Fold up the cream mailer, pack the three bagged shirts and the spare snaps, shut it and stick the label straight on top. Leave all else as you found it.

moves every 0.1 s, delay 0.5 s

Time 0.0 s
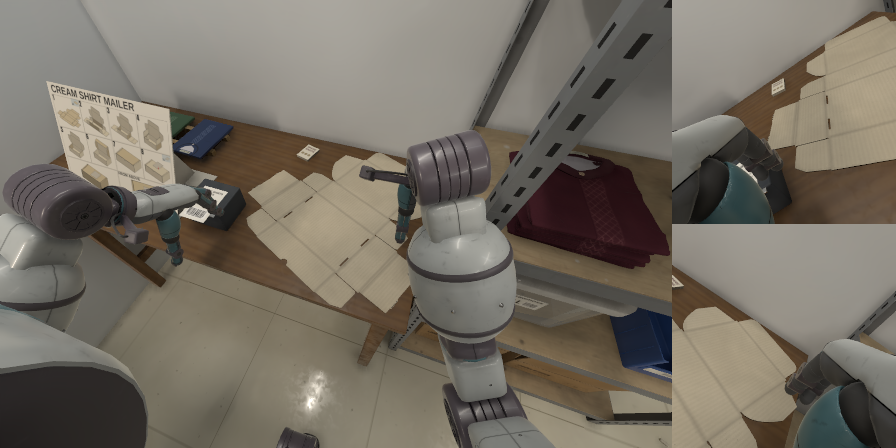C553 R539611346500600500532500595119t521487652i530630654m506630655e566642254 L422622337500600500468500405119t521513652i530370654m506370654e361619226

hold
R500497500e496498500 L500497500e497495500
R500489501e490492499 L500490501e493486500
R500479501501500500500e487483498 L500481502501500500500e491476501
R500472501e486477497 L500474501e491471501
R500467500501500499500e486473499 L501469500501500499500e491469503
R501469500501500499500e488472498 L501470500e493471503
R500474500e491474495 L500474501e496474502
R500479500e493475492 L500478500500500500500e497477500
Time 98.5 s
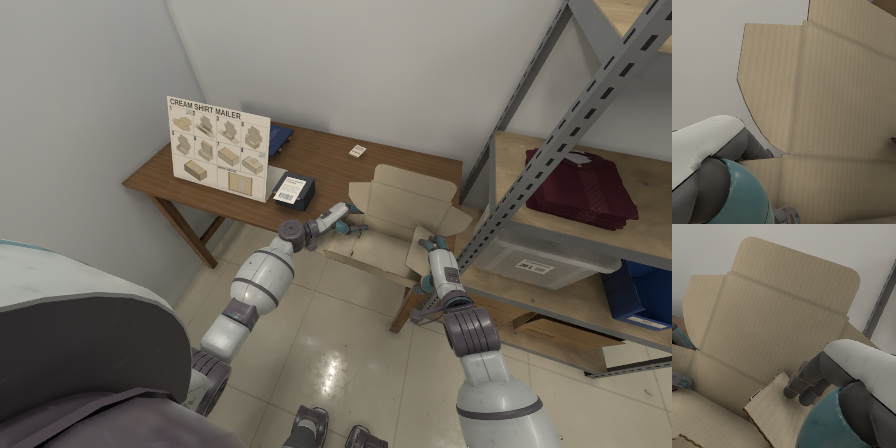C553 R561666341489586550522453586112t521493652i529624655m506626654e585648180 L524683388585553501465557426000t526446650i529425654m507434651e428655267

R500502505500499494500t500504501i500495499m500497499
R498503505495498491500t501498499i500502499
R495505506490496489500t501496499
R495507506486495490500
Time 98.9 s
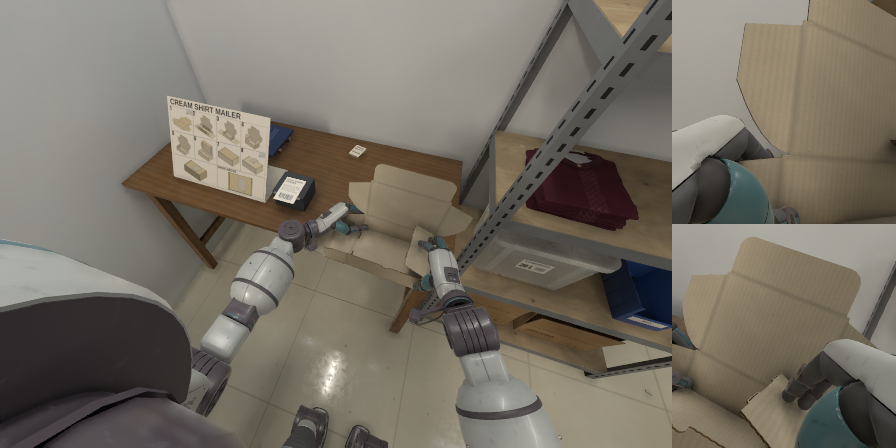C553 R561666342492586551520451585092t521503655i529612657m506617655e584649180 L524683388585553501465557426000t526446650i529425654m507434651e428655267

R496507505484495494500t500500499i501499500m500499500
R497507504484496497500t500502500i501498500
R497507504485496498500t500503500i501497500m500497500
R498506503490498499500t500504500i500497500m500496500
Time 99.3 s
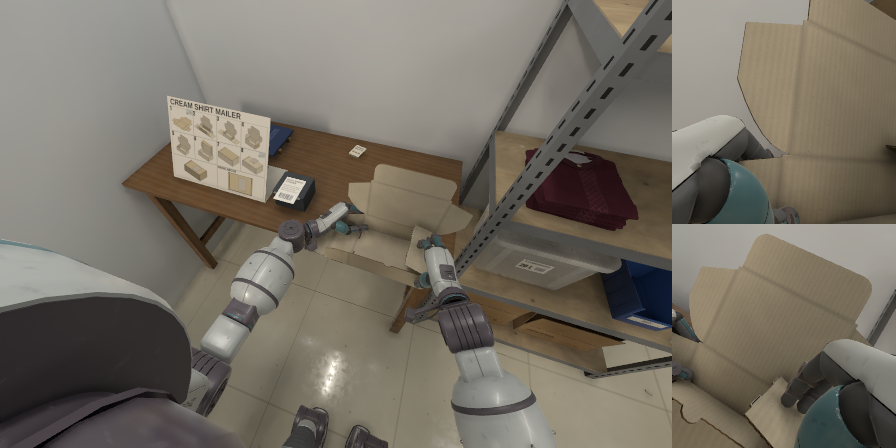C553 R560667343501590544511456589093t522501655i529613655m506616654e586649184 L524683388585553501465557426000t526445650i529425654m507434651e428655267

R500504502495499500500t500505500i500497500m500495501
Rt500505500i500496500m500494501
Rt500506500i500496500m501493501
Rt500506500i500495500m501492500
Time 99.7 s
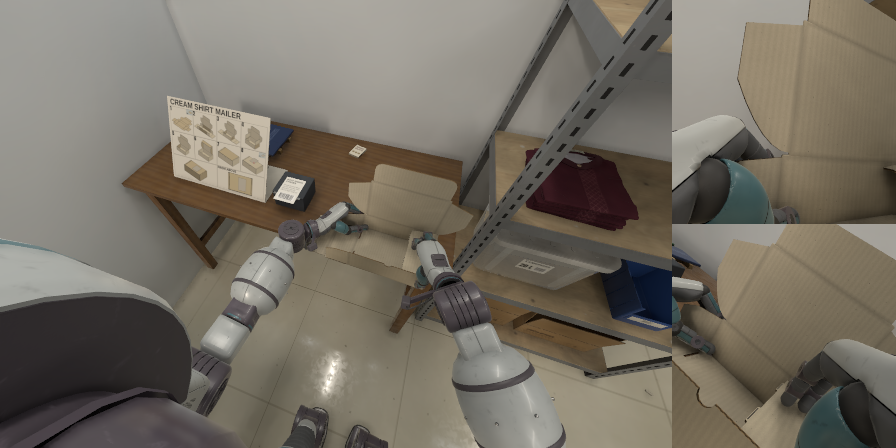C553 R559669343504596526504474596090t522503655i530610655m505617654e594649197 L524683388585553501465557426000t526445650i529425654m507434651e428655267

Rt500507500i500495500m500492500
Rt500509500i500495500m500491500
Rt500507500
Rt500504500i500499500
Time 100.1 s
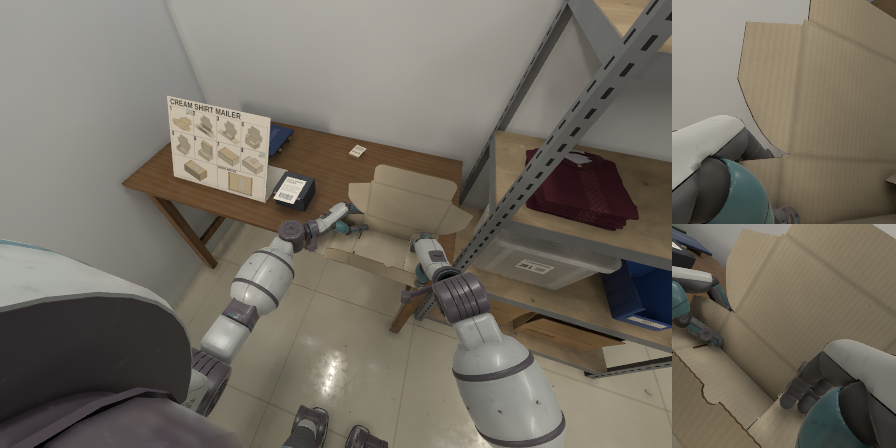C553 R559670343504597525504475597082t522508655i530606655m506615654e595648199 L524683388585553501465557426000t526445650i529425654m507434651e428655267

Rt500503499
R501503502497500500500t500500499i500503500
R501505503494500501500t500499500m499496500
R502505503493497500500t500498500i500504500m499497500
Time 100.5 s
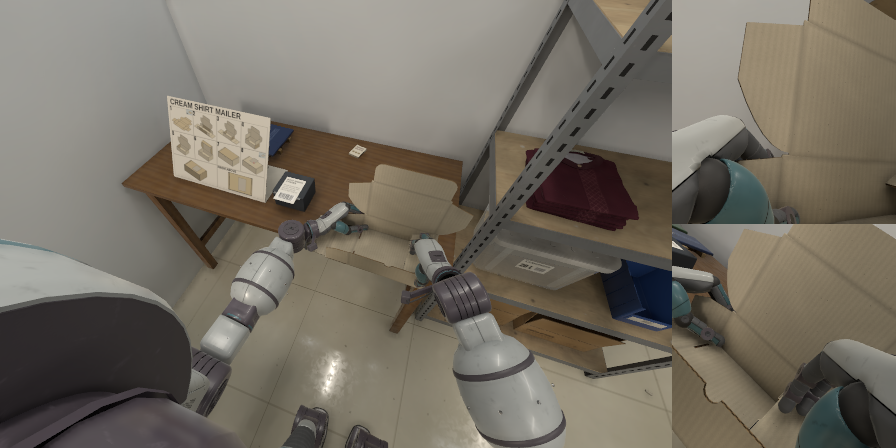C553 R559670343504597524503475597075t521510655i530600655m506611655e595648199 L524683388585553501465557426000t526445650i529425654m507434651e428655267

R503505500495494497500t500496500i500507500m500502500
R506504497496491494500t500497499i500507499
R506504496497490493500t499494499i500509499m500506500
R507503497497489492500t500497500i500505500
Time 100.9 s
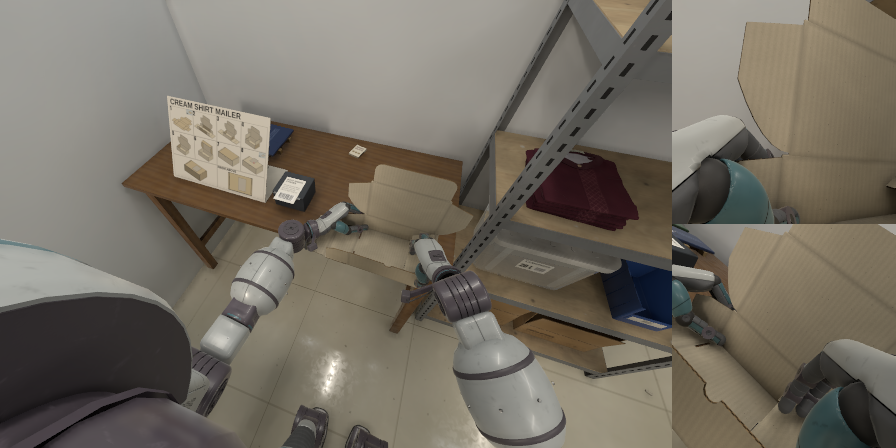C553 R559670343504598520503480598078t522508654i530603655m506609654e596648201 L524683388585553501465557426000t526445650i529425654m507434651e429655267

R506503498498489492500t499494500i500506500m499507500
R507503498498489493500t500499500i500501500m499503500
R508503498499489493500t500497500i500504500m499505501
R508503500500489493500t500497500
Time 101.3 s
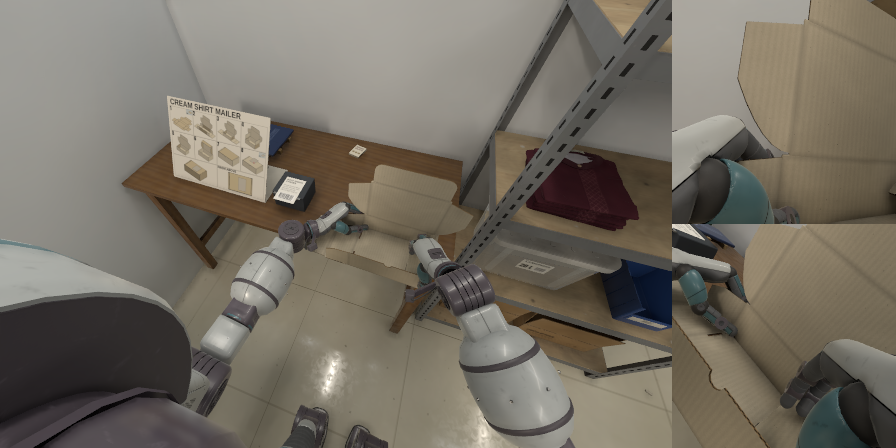C553 R561671342509598517491484598088t522504653i530611654m506612654e603645204 L524683388585553501465557426000t526445650i529425654m507434651e428655267

R506503503501489494500t500497500i500503500m500503501
R504503506501490495500t500503500i500496500m500496500
R503503507502490496500m500496500
R502504507502490496500t500505500i500495500m500493500
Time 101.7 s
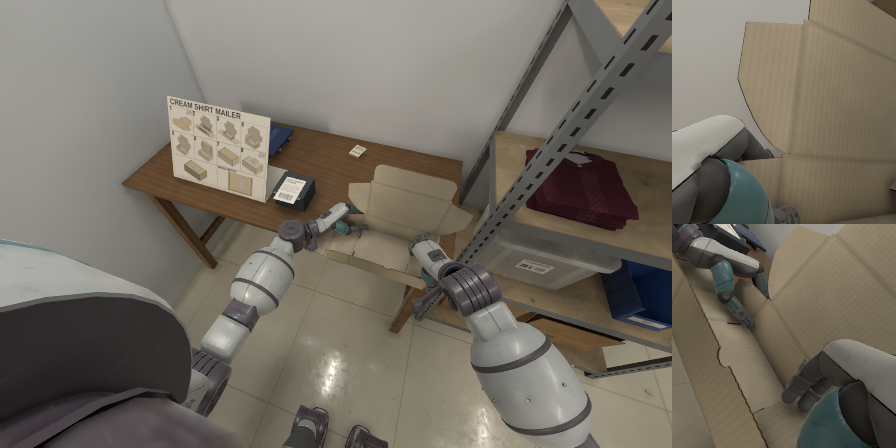C553 R564671340519596519471487595099t521499653i530617655m506620654e612640205 L524683388585553501465557426000t526445650i529425654m507434651e429655267

R503503507502490496500t500504500i500495500
R504503506502490495500t500507500i500495500m500493500
R504503506502490495500t500504500i500495500
R504503507503489495500t500506500i500493500m500493500
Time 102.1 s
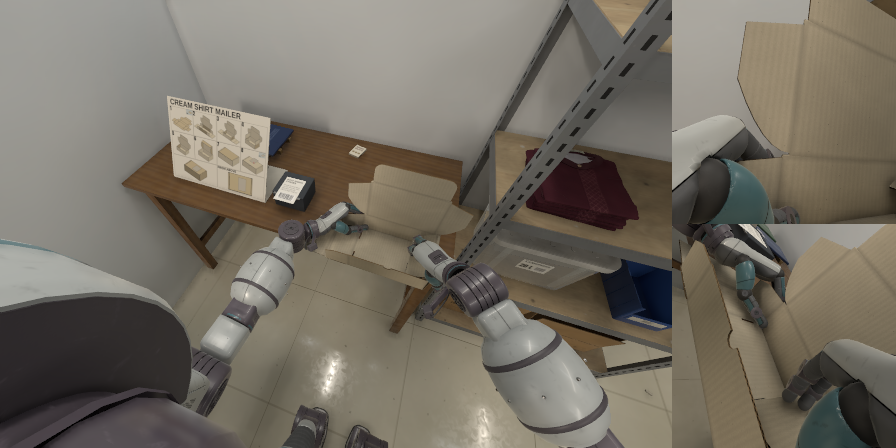C553 R565672342522594524459487590096t521500653i530615655m506618655e619636207 L524683388585553501465557426000t526445650i529425654m507434651e428655267

R502504507505487496500t500507500i500501500m500501500
R502504507507485495500t500510500i500502500
R501504507508485495500t500510500
R502504508508485495500t500510500
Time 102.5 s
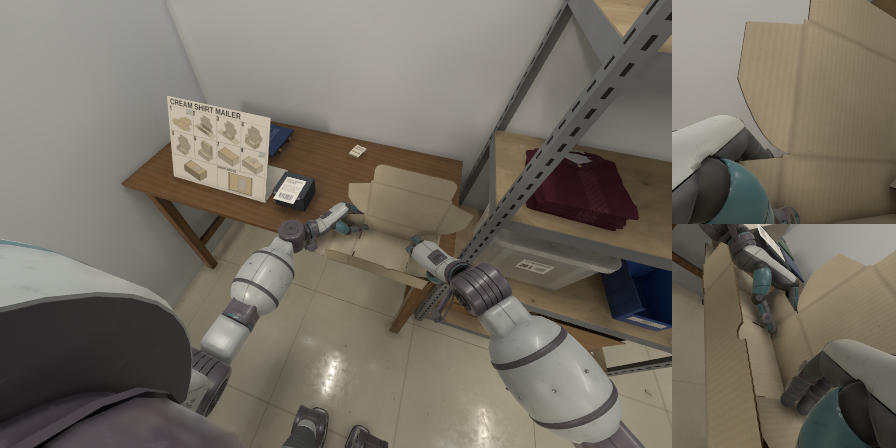C553 R567672345526591532443487581083t521507653i530609655m506611655e625631209 L524683388585553501465557426000t526445650i529425654m507434651e428655267

R502504508508485495500t500509500
R502505507505485495500t500509500
R502505504501486494500t500508500
R503505503498488493500t500496500i500498500
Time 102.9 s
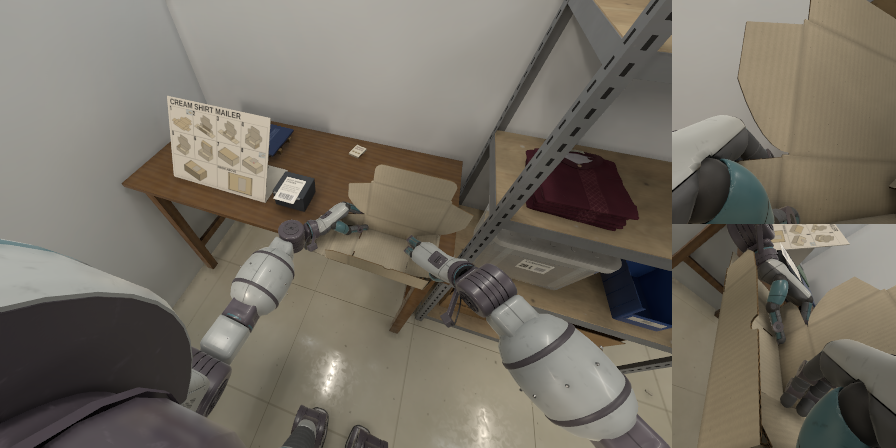C553 R567673348524585546427485567073t522518653i530610654m506612655e632625210 L524683388585553501465557426000t526445650i529425654m507434651e428655267

R504506502497489493500t500505498i500490500m500495499
R504505502497491494500t501510497i500488500m500494499
Rt500506499i500493501m500497500
Rt500501500i500496500m500498500
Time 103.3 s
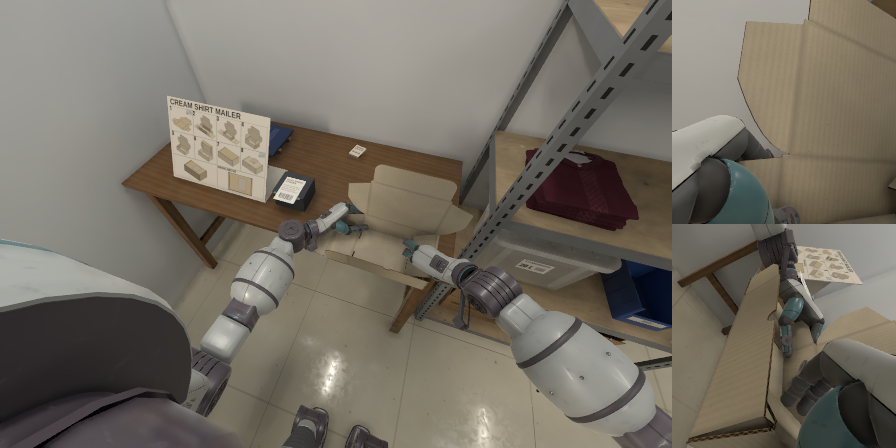C553 R568674350521581555415487552065t522526654i530611654m506613655e640617214 L524683388585553501465557426000t526445650i529425654m507434651e428655267

Rt500501500i500496500m500497500
R500501501499500500500t500502500m500497500
Rt500503500
Ri500496500m500498500
